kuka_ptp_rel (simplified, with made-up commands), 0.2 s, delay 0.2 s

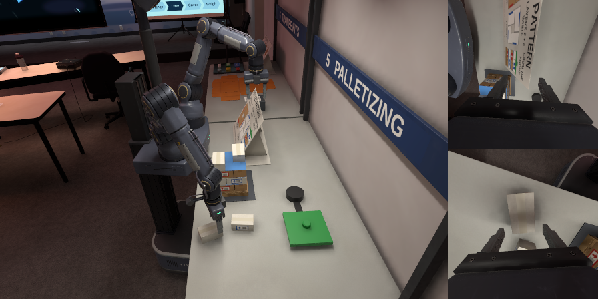R joints 49 30 4 111 -35 28 -48, 313 -465 66, 0 0 -100, -52 85 0, 82. L joints -24 24 6 88 -20 79 -44, 435 75 362, 0 0 -100, 98 18 0, 66. Torso joints 582. Base. Camera 530 -1179 919, -18 80 -57, 98 17 -7

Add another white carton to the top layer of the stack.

R: PTP_REL {A1 -0.73, A2 2.05, A3 -1.43, A4 -0.43, A5 -0.93, A6 -1.89, A7 1.28}
